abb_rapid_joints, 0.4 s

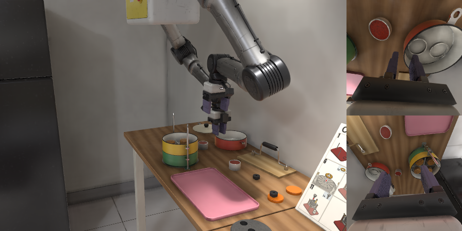R joints 18 37 -81 130 25 -91 -11, 186 -95 250, -1 9 -100, -99 -10 1, 70. L joints 36 23 -99 86 37 -63 -3, 307 80 84, 0 0 -100, 100 10 0, 28. Torso joints 622. Base. Camera -415 -1140 562, 36 89 -27, 93 -38 -1
T_ROB_R: MoveAbsJ [18.0,36.9,-80.7,130.0,24.8,-90.5,-11.3], vmax, fine, tool0;
T_ROB_R: g_MoveTo 70.2;
T_ROB_L: MoveAbsJ [36.1,22.9,-99.3,85.9,36.8,-62.6,-3.2], vmax, fine, tool0;
T_ROB_L: g_MoveTo 27.8;
Set_torso [622.0];
Set_base [0.0,0.0,0.0];

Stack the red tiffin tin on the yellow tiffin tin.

T_ROB_R: MoveAbsJ [25.9,48.3,-80.4,134.5,36.4,-84.3,-30.4], vmax, fine, tool0;
T_ROB_L: MoveAbsJ [36.1,23.0,-99.3,86.0,36.8,-62.8,-3.2], vmax, fine, tool0;
